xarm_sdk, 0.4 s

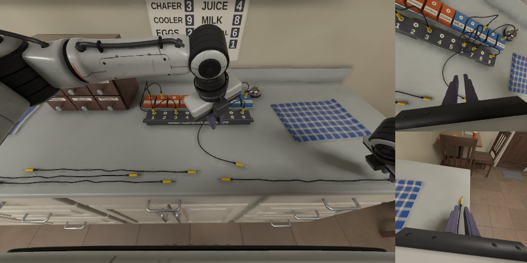R 316 -579 49, 0 -70 -71, -100 1 0, 17. L 464 -61 116, 30 -17 -94, 43 -86 29, 17. Base. Head 0 50. Camera 147 0 451, 64 0 -77, 0 -100 0
right.set_servo_cartesian([315.8, -578.8, 49.0, -179.8, -44.7, -90.6])
right.set_gripper_position(111)
left.set_servo_cartesian([464.5, -60.9, 115.7, 162.8, -10.5, 29.7])
left.set_gripper_position(111)
base.move(0.0, 0.0, 0.0)
head.move(-0.1, 50.0)

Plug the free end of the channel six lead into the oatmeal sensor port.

right.set_servo_cartesian([315.8, -578.7, 48.7, -179.9, -44.7, -90.6])
left.set_servo_cartesian([439.8, -67.7, 107.3, 162.3, 4.4, 39.2])
base.move(-0.1, 0.0, 0.0)
